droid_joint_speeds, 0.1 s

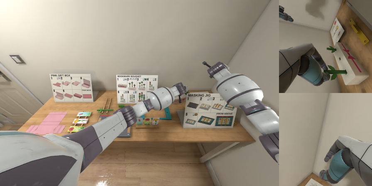R joints 69 31 -51 70 0 -69 89, 990 -357 335, 55 -8 -83, 54 -73 43, 17, tips 21 32 153, 23 84 155, 9 54 93. L joints 57 3 -51 65 2 -48 -10, 912 -99 148, 60 36 -72, -60 79 -11, 0, tips 22 -47 153, 24 -73 154, 9 -56 79. Torso joints 564. Base. Head 19 42. Camera 113 27 752, 71 24 -66, 33 -95 0

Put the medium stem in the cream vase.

[0.00, 0.00, 0.00, -0.01, 0.00, 0.01, 0.00, 0.86, 0.000, 0.000, 0.000, 0.000, 0.000, 0.000, 0.000, 0.000, 0.000, 0.00, -0.02, 0.00, -0.04, -0.02, 0.03, 0.01, 1.00, 0.000, 0.000, 0.000, 0.000, 0.000, 0.000, 0.000, 0.000, 0.000, 0.000, 0.000, 0.000, 0.00, 0.00, 0.00]
